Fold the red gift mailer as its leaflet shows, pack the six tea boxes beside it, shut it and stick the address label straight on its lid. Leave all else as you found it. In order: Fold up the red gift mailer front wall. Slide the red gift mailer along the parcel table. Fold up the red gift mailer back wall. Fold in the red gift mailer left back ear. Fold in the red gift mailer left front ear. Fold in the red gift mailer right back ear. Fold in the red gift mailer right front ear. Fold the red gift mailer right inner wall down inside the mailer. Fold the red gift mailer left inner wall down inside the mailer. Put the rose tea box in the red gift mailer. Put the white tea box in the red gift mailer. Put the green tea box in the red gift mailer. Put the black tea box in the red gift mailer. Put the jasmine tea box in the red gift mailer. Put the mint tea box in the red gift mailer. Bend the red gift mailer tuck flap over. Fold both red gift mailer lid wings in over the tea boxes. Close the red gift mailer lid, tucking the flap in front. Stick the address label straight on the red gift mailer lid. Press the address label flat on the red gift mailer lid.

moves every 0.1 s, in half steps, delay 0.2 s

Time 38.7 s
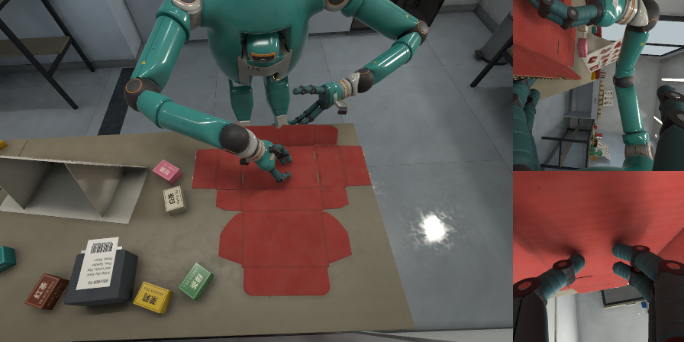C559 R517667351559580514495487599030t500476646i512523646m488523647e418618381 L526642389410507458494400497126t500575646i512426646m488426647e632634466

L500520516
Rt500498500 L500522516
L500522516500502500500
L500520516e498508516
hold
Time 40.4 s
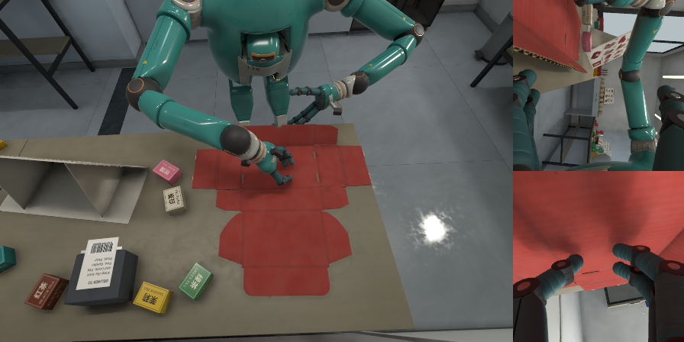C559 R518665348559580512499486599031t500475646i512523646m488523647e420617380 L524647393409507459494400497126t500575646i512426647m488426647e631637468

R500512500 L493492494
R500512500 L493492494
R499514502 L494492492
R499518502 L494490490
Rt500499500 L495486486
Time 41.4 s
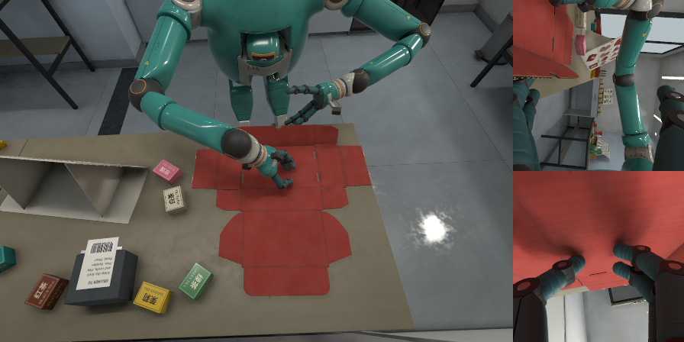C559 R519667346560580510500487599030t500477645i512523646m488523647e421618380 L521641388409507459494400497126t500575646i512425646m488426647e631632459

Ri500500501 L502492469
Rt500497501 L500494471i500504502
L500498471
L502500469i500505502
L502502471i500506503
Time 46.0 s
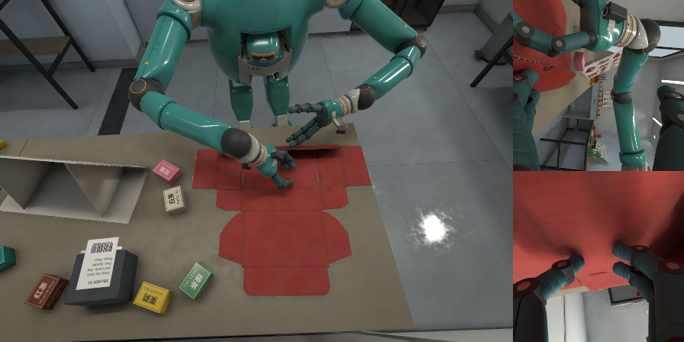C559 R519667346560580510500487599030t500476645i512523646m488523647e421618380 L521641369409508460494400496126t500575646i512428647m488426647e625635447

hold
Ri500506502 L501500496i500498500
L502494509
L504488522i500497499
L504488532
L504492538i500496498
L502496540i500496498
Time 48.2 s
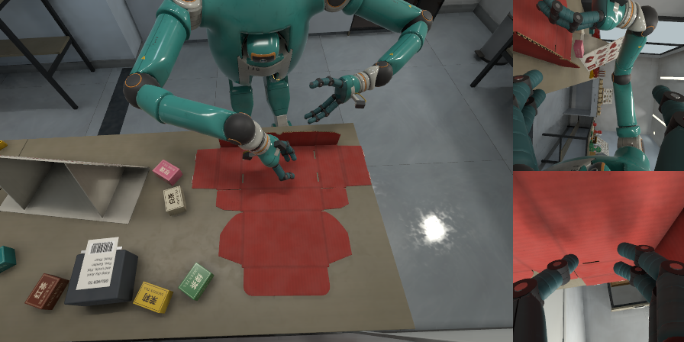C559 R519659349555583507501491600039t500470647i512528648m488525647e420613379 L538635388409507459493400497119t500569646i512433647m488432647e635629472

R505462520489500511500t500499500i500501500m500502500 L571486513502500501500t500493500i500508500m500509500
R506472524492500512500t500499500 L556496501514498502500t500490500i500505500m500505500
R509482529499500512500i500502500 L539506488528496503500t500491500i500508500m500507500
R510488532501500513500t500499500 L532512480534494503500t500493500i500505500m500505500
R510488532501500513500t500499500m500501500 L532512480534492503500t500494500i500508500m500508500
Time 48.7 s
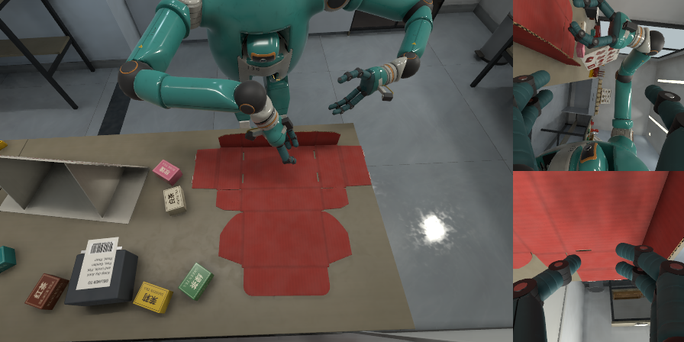C559 R520650354546589499501500600038t500472645i512527647m488527647e422604377 L555632391409509459494401492103t500561646i512440647m488441647e637623484

R508488531501500511500t500499500 L532512482532492503500t500494500i500511500m500511500
R508490531501498511500t500498500i500501500m500502500 L532512482534494503500t500494500i500512498m500512498
R508490531501498513500 L532512480534494503500t500494500i500511495m500511495e506454479
R508490531501500513500t500499500 L532514480534494503500t500493499i500507495m500507495
R509494529500500508500 L534514482534494503500t500493496i500505493m500505493
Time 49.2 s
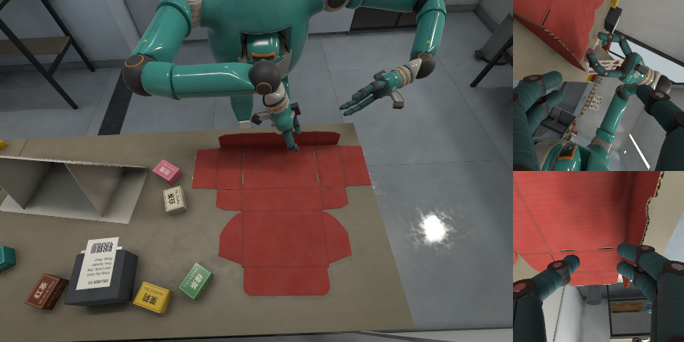C559 R522646363535594500500500600041t500470645i512528647m488528647e428599376 L565636385412521458499409458077t500550646i512455646m488455646e639612481

R507500529500500506500 L534512482535492501500t500493493i500508489m500508489
R505500526 L534512480535492501500t500492490i500509490m500509490
R506502524501500504500 L532512480534494503500t500488487m500507493
R506502524501500504500 L532514480534494503500i500503497
R506502522499500504500 L529512483531494500500t500493494i500503499m500503499
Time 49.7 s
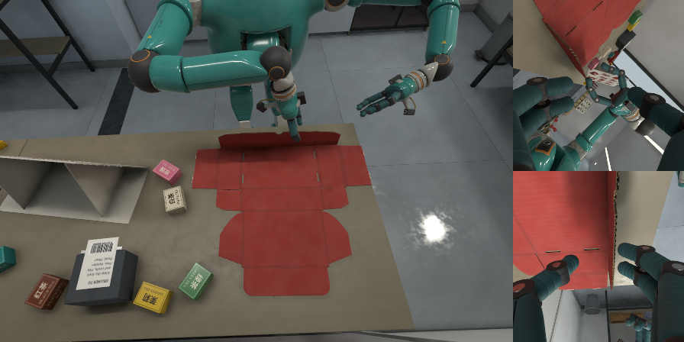C559 R524645371528596500501500600042t500470645i512529647m488529647e433596375 L575639380414532461505428430052t500538637i512469632m488468632e639603475

R504502516 L519508491519496499500t500496499i500505500m500505500
Lt500496500i500505500m500505500
Lt500505504i500502499m500502499
L498500499500500500500t500498500i500507498m500507498
Li500501500m500501500
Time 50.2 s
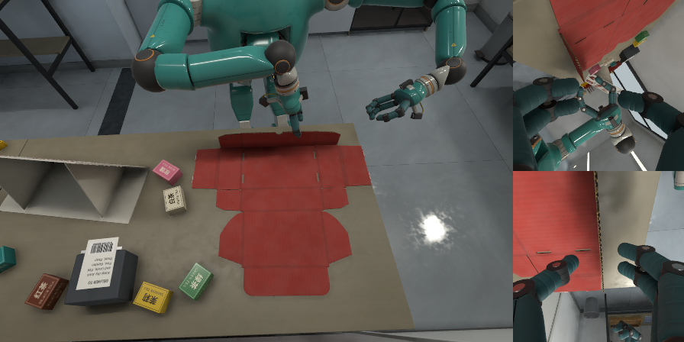C559 R525645375526597500501500600042t500470645i512529647m488529647e435595375 L580641377414538465508442419036t500527629i512474631m488474631e639602470

hold
R498500499 B500501500
R494500498 B500502500
R492500498 B500504500
R488500497 B500506500
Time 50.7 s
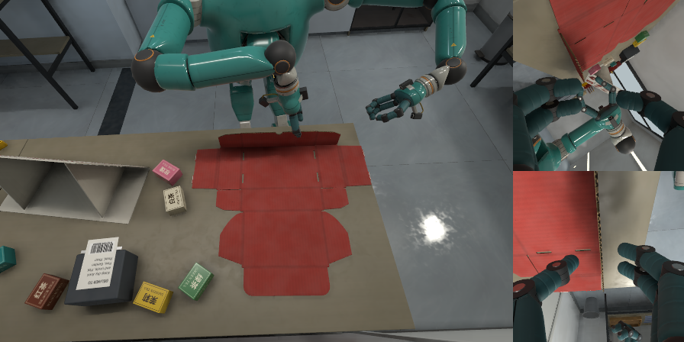C559 R525645375526596500501500600042t500470645i512529647m488529647e435595375 L580641377414538465508442419033t500526630i512476630m488476630e639602470

R486500498 B500508500
R482500497 B500509500
R480500497 B500511500
R476500496 B500512500
R474500495 B500513500
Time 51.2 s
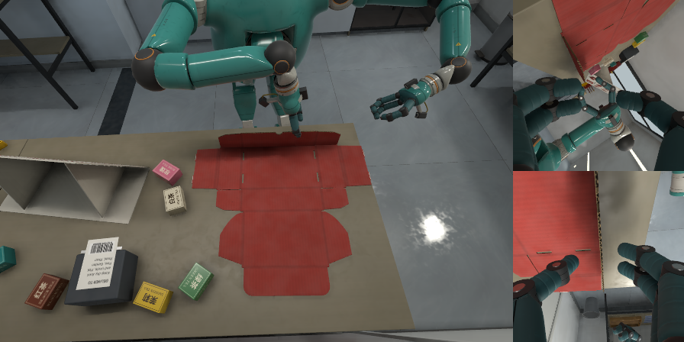C559 R525645375526596500501500600042t500470645i512529647m488529647e435595376 L584641378414538465508442419033t500526630i512476631m488476630e643602471

R472500495e474492505 B500514500
R470500496 B500515500
R470500496 B500515500
R470502496 B500516500
R469502494 B500516500
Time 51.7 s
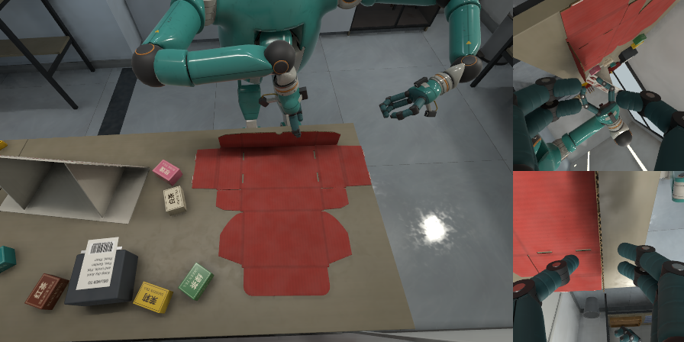C559 R525645375526596500501500600042t500470645i512529647m488529647e435594378 L591641379414538465508442419033t500526630i512476631m488476630e650602472

R469500494 B500516500
R469500494 B500516500
R468500496 B500516500
R470500496 B500515500
R472500495 B500514500
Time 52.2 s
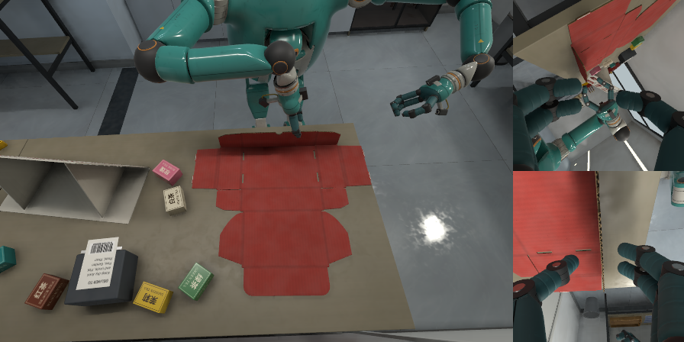C559 R525646375526596500501500600042t500470645i512529647m488529647e435594382 L600641381414538465508442419033t500526630i512476631m488476630e659602474

R474500495 L500500500 B500514500
R476500496 B500513500
R478500496 B500511500
R480500497 B500510500
R482500497 B500509500
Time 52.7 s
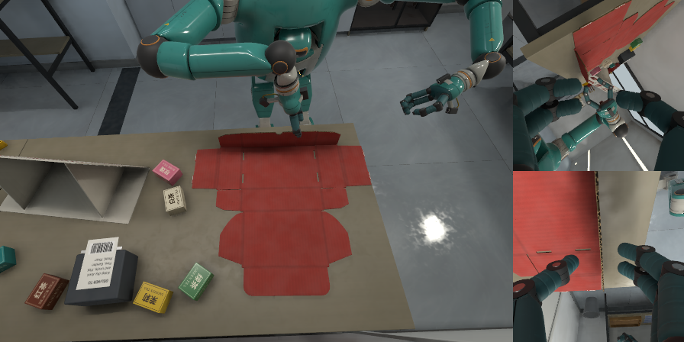C559 R525645375526596500501500600042t500470645i512529647m488529647e436594386 L607641382414538465508442419033t500526630i512476631m488476630e666602475

R486500498 B500507500
R490500497 B500505500
R492500498 B500504500
hold
hold
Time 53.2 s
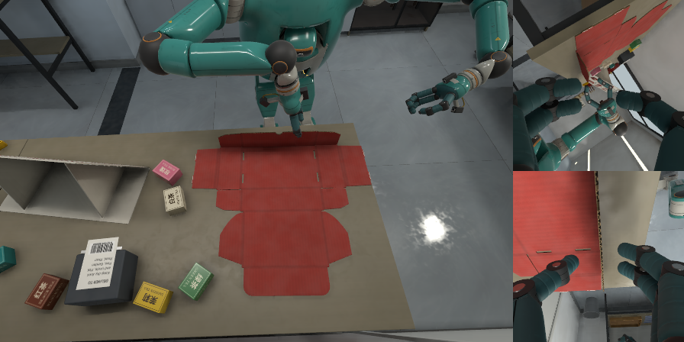C559 R525645375526597500501500600042t500470645i512529647m488529647e437594389 L612641383414538465508442419033t500526630i512476631m488476630e671602476

hold
hold
R501518502t500501500m500499500 L502512478512498501500i500501500m500501500
R503534503i500499500m500498500 L502524453522496502500t500498499i500502499m500502499
R502542501 L501528442526494503500t500496500i500505500m500505500
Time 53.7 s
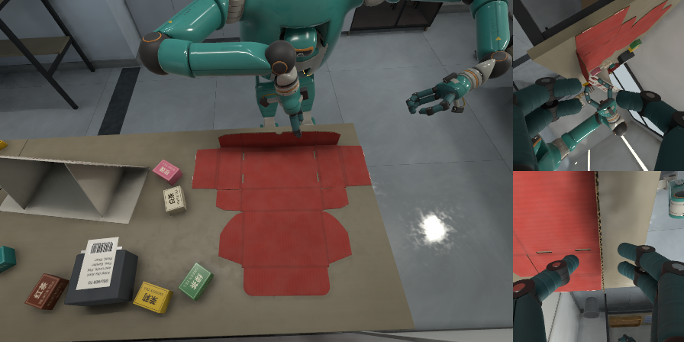C559 R525646375526596500501500600042t500470645i512529647m488529647e437594389 L612642382415538465508443418033t500526629i512476631m488476630e671602476

R501540502t500504500i500496500m500496500 L501528444527494501500t500496500
R501536502t500503499i500497499m500497499 L502528447527494501500t500496501i500504501m500504501
R500532500t500507499i500494499m500494499 L503528445527494501500t500493500i500505500m500505500
R500532500t500504500i500495500 L503530445527494501500t500497500i500505500m500505500
R500530500t500503501m500495500 L501528444526494503500t500494500i500505500m500505500
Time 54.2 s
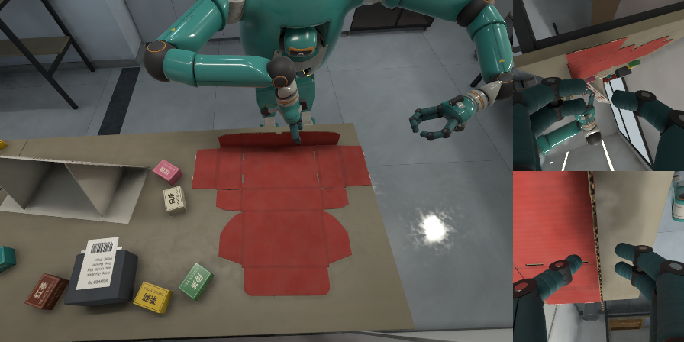C559 R526656376526597500501500600035t500473645i512526646m488525647e437599389 L613650368415544471513466407023t500521630i512481631m488481631e667612460

R500518500t500503500i500496500m500496500 L501528444526494503500t500498500i500505500m500505500
Rt500508500i500495500m500496500 L503530445527494501500t500497500i500505500m500505500
Rt500505500i500495500m500496500 L503528445527494501500t500497500i500505500m500505500
Rt500504500i500495500m500496500 L501526451525496500500t500496500i500505500m500505500
Rt500504500i500495500m500496500 L500516471515496500500t500496500i500505500m500505500
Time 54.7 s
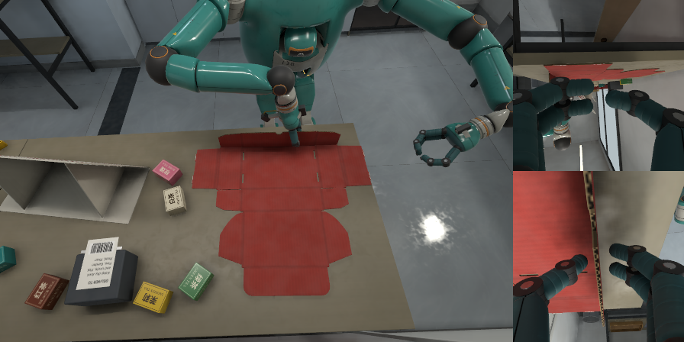C559 R526661376526597500501500600021t500481645i512519647m488519646e437602389 L613658352415549479519491402010t500515630i512488631m488488631e658618440

Ri500496500m500496500 L501506490504498499500t500496500i500505500m500505500
Rt500503499i500498499m500498499 Lt500495500i500504500m500504500
Rt500502500i500497500m500498500 Lt500495500m500503500
Rt500504500i500495500m500496500 Lt500495500
Rt500503501i500496501 Lt500499498i500502499m500502499
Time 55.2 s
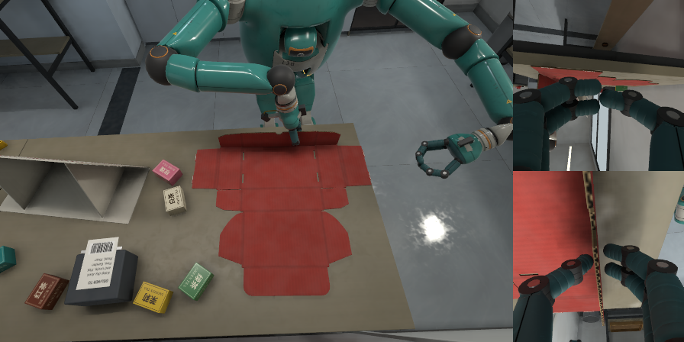C559 R526661376526597500501500600010t500486645i512513646m488514646e437602389 L613661347415550482520500402000t500509630i512495631m488495631e650619430

Rt500504500i500495500m500496500 Lt500496497i500504498m500504498
Rt500504500i500495500m500496500 Lt500494495i500506496m500506496
Rt500505500i500495500m500496500 Li500506497m500506497
Rt500499500i500499499m500496500
Rt500502499i500497499m500499500 Li500504498m500504498
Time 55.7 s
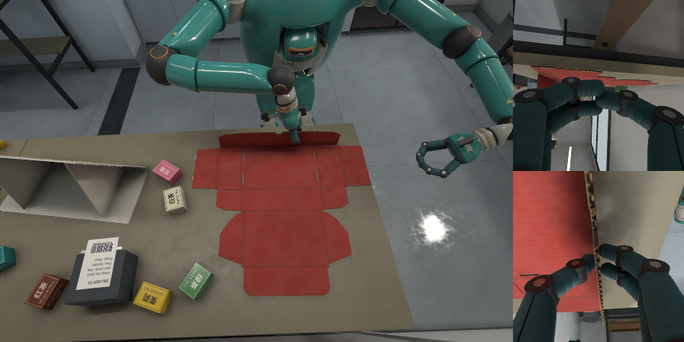C559 R526661376526597500501500600000t500491646i512508647m488509647e437602389 L613661347415550482520500402000t500505628i512498629m488498629e650619430

Rt500507497i500493497m500496498 Lt500496497i500503498m500503498
Rt500513494i500490496m500493496 Lt500496498
Rt500513493i500489495m500492495
Rt500513494m500491496
hold
hold
L499500502
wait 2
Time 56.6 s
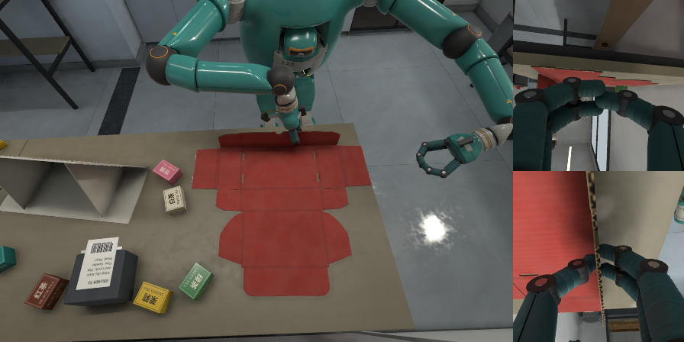C559 R526661376526597500501500600000t500492645i512507647m488508646e437602389 L613661347415550482520500402000t500505628i512498629m488498629e650619430

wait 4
Lt500497499i500502500m500502500
Lt500505507i500491509m500491509
Lt500531519i500468519m500468519
Lt500551520i500446519m500450519
Lt500560509i500440508m500443508
Li500462500m500458500
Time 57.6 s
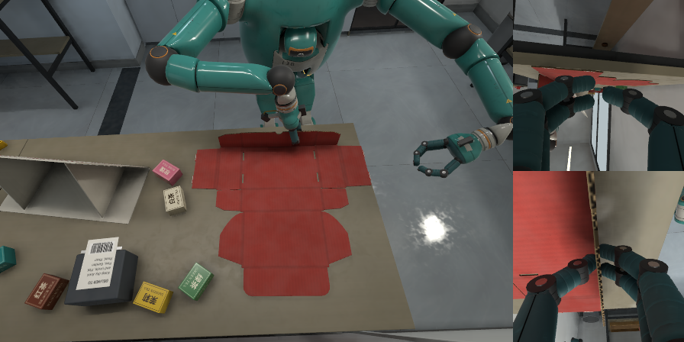C559 R526661376526597500501500600000t500492645i512507647m488508646e437602389 L613661347415550482520500402024t500521642i512480644m488480644e650619430

Li500480496m500475496
Lt500507498i500490497m500488497
Li500493498
R502500501 Lt500495499i500502499m500503499
R511498507 Lt500493499
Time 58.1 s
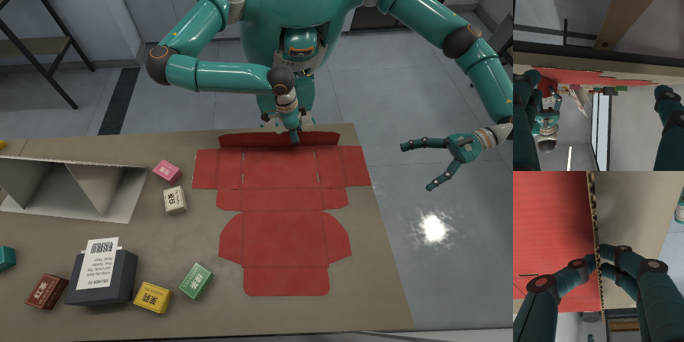C559 R526661376526597500501500600000t500492645i512507647m488508646e437602389 L613661347415550482520500402126t500572646i512429647m488428647e650619430

R525498515 Lt500491499i500509500m500509500
R539498523 Lt500490500i500511500m500511500
R552498531 Lt500492500i500511500m500511500
R559498535 Lt500494500i500510500m500511500
R562500538e562500479 Lt500495500i500511500m500511500
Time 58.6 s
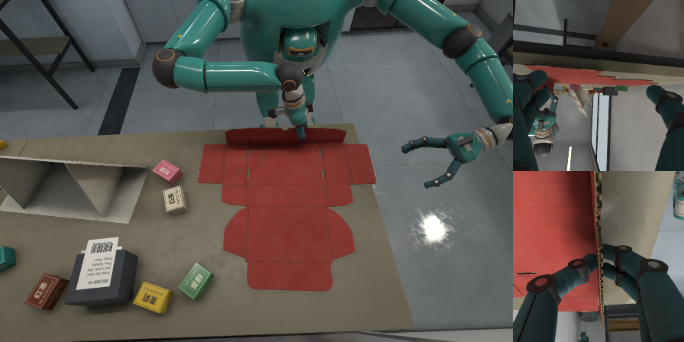C559 R533661379526597500501500600000t500492645i512507647m488507646e442603387 L613661347415550482520500402104t500561646i512439647m488439647e650619430

R562500538 Lt500495500i500511500m500511500
R561498535 Lt500494500i500511500m500511500
R560498537 Lt500493500i500511500m500511500
R560498537 Lt500492500i500511500m500512500
R563500536 Lt500492500i500512500m500512500
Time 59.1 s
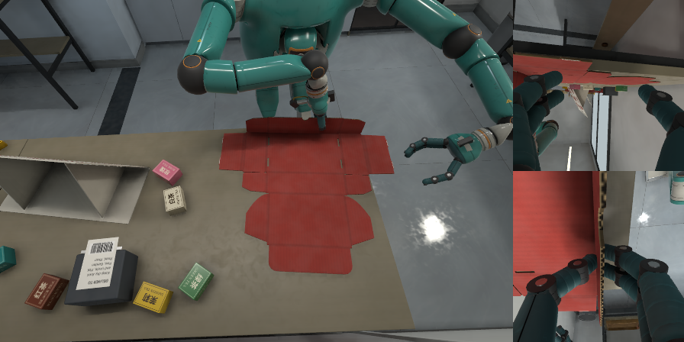C559 R549661389526597500501500600000t500492645i512507647m488507646e458604382 L613661347415550482520500402080t500552646i512455647m488455647e650619430

R563500536 Lt500498500i500505500m500505500
R557500534 Lt500499500i500505500m500505500
R550500528 Lt500498500i500506500m500505500
R538500521 Lt500496500m500505500
R523500515 Lt500496500i500506500m500506500
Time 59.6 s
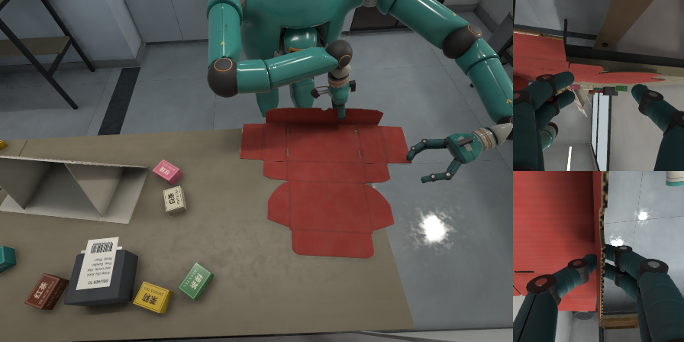C559 R566661399526597500501500600000t500492645i512507647m488507646e477606381 L613661347415550482520500402062t500546646i512466647m488467647e650619430

R511498507 Lt500495500i500506500m500506500
Lt500495500i500506500m500506500
Lt500495500i500506500m500506500
R500500500 Lt500495500i500506500m500506500
Lt500495500i500506500m500506500
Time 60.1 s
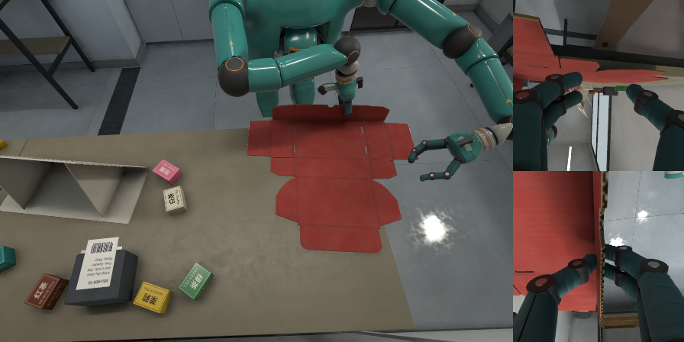C559 R570660402526597500501500600000t500492645i512507647m488507646e483606381 L613661347415550482520500402048t500540646i512475647m488474647e650619430

Lt500494500i500506500m500506500
Lt500494500i500506500m500506500
Lt500494500i500506500m500506500
Lt500494499i500507499m500506499
Lt500494499i500507499m500506499
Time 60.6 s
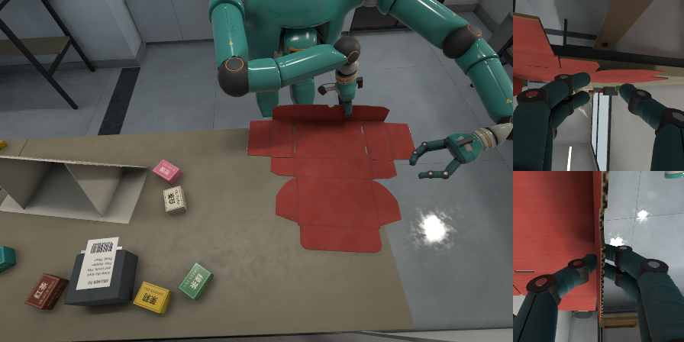C559 R570661402526597500501500600000t500492645i512507647m488507646e483606381 L613661347415550482520500402032t500532646i512483647m488483647e650619430

Lt500494500i500506500m500506500
Lt500495500i500505500
Lt500495500i500505500m500505500
Lt500495500m500505500
Lt500495500
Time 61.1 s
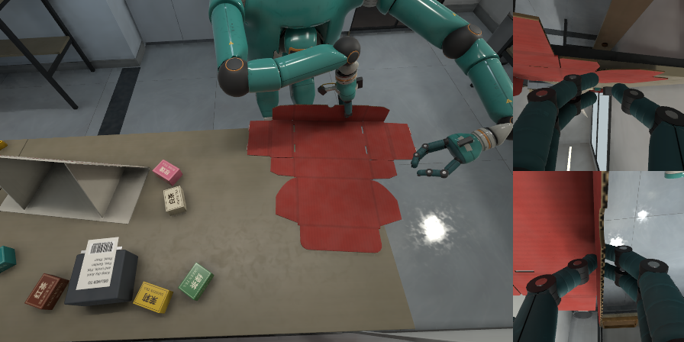C559 R570661402526597500501500600000t500492645i512507647m488507646e483606381 L613661347415550482520500402013t500523646i512493647m488491647e650619430

Lt500495500
Lt500495500
R502500501t500515493i500486494m500490496 Lt500495500
R506500500t500519490i500482492m500487494 Lt500495500
R511500499t500520489i500482491m500486494 Lt500495500
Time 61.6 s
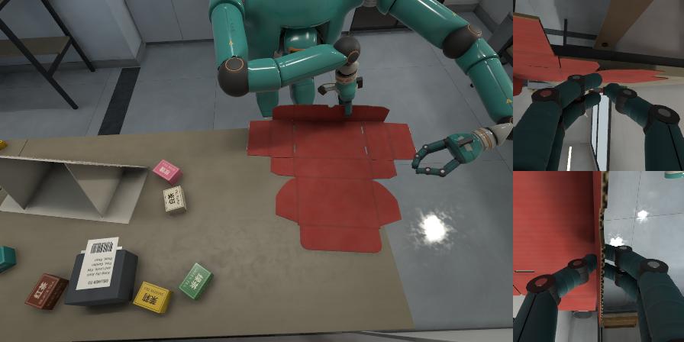C559 R570661402526597500501500600000t500492645i512507647m488507646e483606381 L613661347415550482520500402003t500516645i512496647m488496647e650619430

R513500499 Lt500495500
R511500499 Lt500495500
R506500500 Lt500497500
Rt500514493i500487494m500490496 L499502498t500495498i500505498m500505498
R498500499498502499500t500504498i500496498m500497499 L498510491500502500500t500488494i500510495m500510495
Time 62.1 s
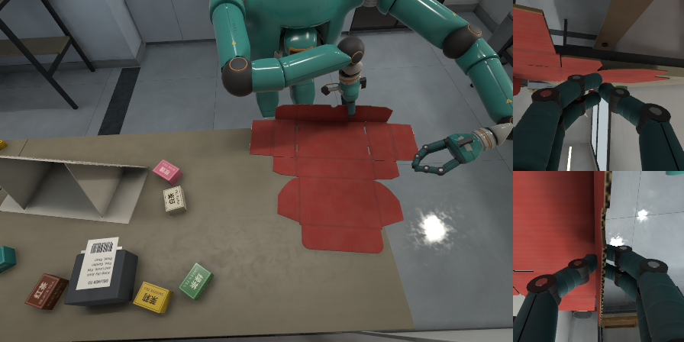C559 R573661401526597500501500600000t500493645i512507647m488507646e486606381 L613661347415550482520500402000t500508646i512496647m488496647e650619430

R497500497496504501500t500499500i500501500m500501500 L495520486500504500500t500482489i500515492m500515492
R495502497496504501500t500498500i500502500m500502500 L495524482500506500500t500482489i500514492m500514492
R494502498496504501500t500500499i500500499m500500499 L495526482i500513493
R495502497496506501500t500499500i500501500m500501500 L495524480500504500500t500485491
R497502497494504500500t500493500i500508500m500507500 L496524484500506500500
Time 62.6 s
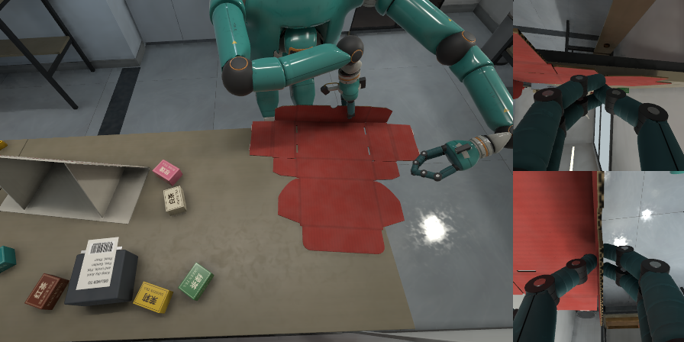C559 R572661401526597496503503600002t500490645i512509647m488509647e486606381 L612665344415550485517500401000t500503643i512499645m488499645e644620425

R496508499490502499500t500482500i500516500m500517500 L494522490e418494445
R496514501485502500500t500476500i500520500m500523500 L496518499e436494462
R497518503483500502500t500477500i500522500m500524500 L500510500e478500488
R499516502483500502500t500486500i500516500m500516500e514494502 L500506500e512504509
R500510500 L502504501
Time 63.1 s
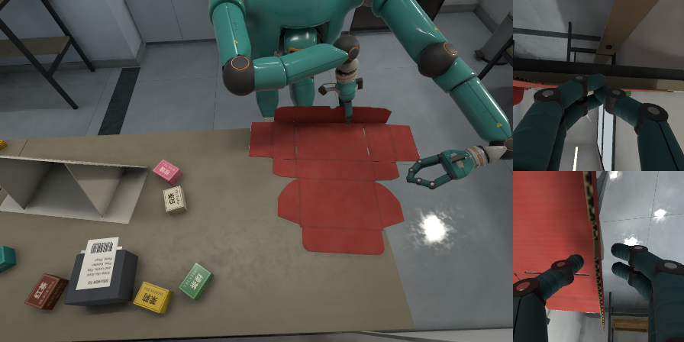C559 R571663400525596488506511599030t500475645i512522647m488522647e486605381 L611670342414550487514500401000t500503643i512499645m488499645e626620412

Rm500503500
hold
hold
R498508499494500500500 L499502496503500488500e539496523
R495516497487500501500 L497504495504498478500
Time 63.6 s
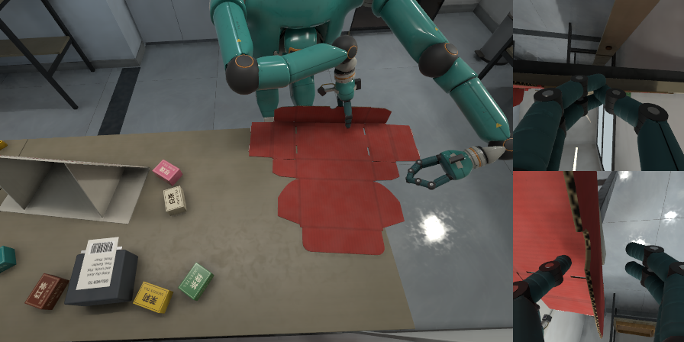C559 R571665400525595481506518598059t500461645i512537647m488538647e488605382 L611671342414550487514500401000t500503643i512499645m488499645e628621413

R495520497483498502500 L499506498505498474500
R493520496483498502500 L499506496503500474500
R494518498490500499500 L495508495502500478500
R498514499 L497512497503500482500
R500512500 L496514499503500482500
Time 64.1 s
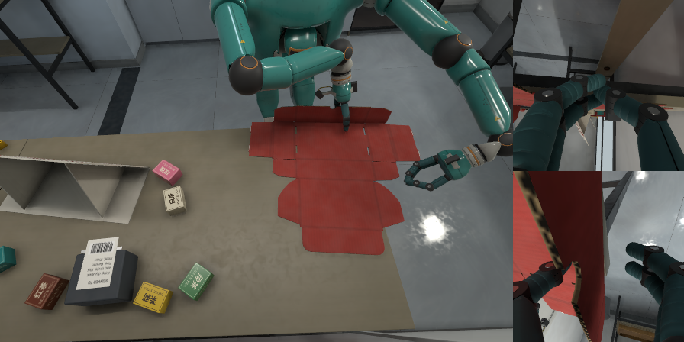C559 R570669399524592470505530595059t500461645i512537647m488538647e490606382 L611673341426567489515500401000t500503643i512499645m488500645e638618418

R500512500 L492514500502500484500
R500512500 L473510501499500502500
R500516500 L452506502498500524500
L449506503497500528500
L454504502495500526500m500512494
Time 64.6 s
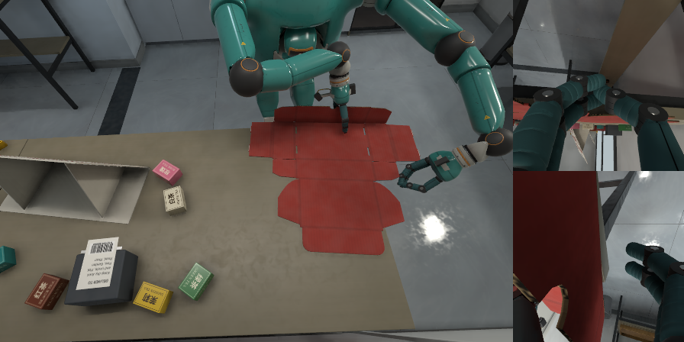C559 R570671399525591468506532595061t500460645i512537647m488538647e490608382 L606676341431571489515500401000t500504643i512499645m488500645e639617419

Rt500503501 L463502500496500522500
L466504501497500520500
Rt500504501 L466502503497498518500
R501514498 L466502503499500512500
Rt500504501 L468500504499500510500
